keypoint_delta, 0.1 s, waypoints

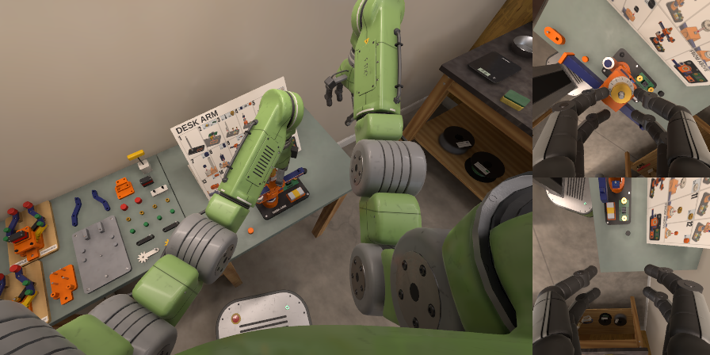R 216 533 518, 1 100 0, -50 0 86, 66, tips 19 -41 146, 18 41 147, -18 41 146, -18 -41 146. L 31 648 381, 0 100 0, 29 0 96, 33, tips 19 25 147, 18 -25 147, -18 -24 146, -18 23 146. Base. Camera 871, 0 87 49, 100 0 0

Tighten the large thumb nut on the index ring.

R500500500502501497498501505t499500500i500500500m500500500r500500500 L500500509473500497527501505t500501500i500501500m500500500r500501500 B500500500
